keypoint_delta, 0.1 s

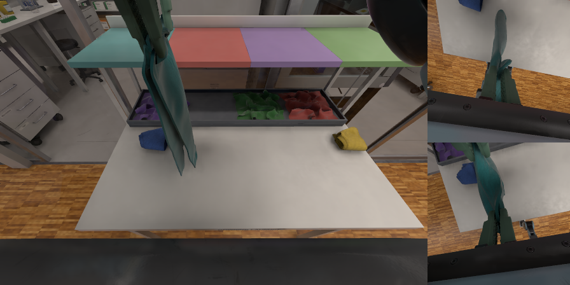R -85 83 239, 0 96 29, 100 0 0, 7. L -93 82 340, 0 99 -13, 100 0 -1, 9. Base. Head 0 52. Camera 1333, 0 78 62, 100 0 0

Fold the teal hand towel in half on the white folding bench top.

R500500500505501499496500499 L499499501496500501505500500 E500500
